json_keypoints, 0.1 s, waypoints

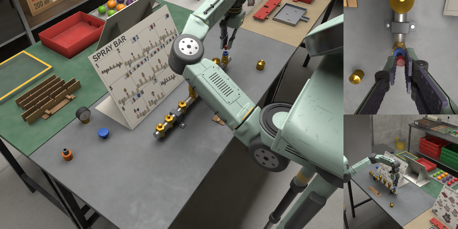R 582 -404 139, 0 0 -100, 100 4 0, 13. Base. Camera 191 548 830, 38 -55 -75, -82 -58 0
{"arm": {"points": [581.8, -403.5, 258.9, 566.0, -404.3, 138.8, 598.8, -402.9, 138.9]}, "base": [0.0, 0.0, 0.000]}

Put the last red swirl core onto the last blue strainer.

{"arm": {"points": [579.2, -403.3, 249.9, 564.9, -404.0, 129.8, 594.6, -402.8, 130.0]}, "base": [-0.4, -0.7, 0.000]}
